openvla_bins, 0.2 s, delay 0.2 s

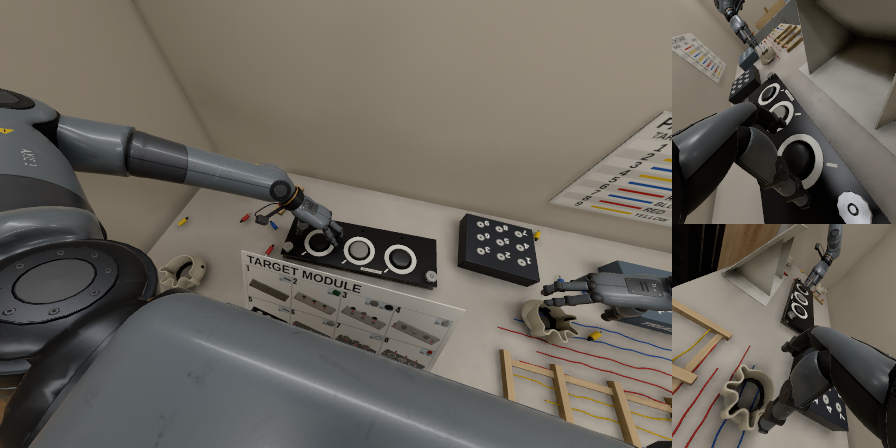R 549 187 510, 0 54 84, -93 -32 20, 96, tips 17 -13 122, 29 102 125, 6 107 125, -13 40 67. L -53 36 664, 1 54 84, -97 -19 14, 96, tips 17 13 122, 29 -102 125, 6 -105 125, -13 -40 66. Base. Head 17 57. Camera 664, 0 -54 -84

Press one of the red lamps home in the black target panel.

128 128 128 128 128 128 255 128 128 128 128 128 128 128 128 128 128 128 128 128 128 128 128 128 128 187 128 128 128 128 129 128 128 133 114 128 128 128 128 128 128 128 128
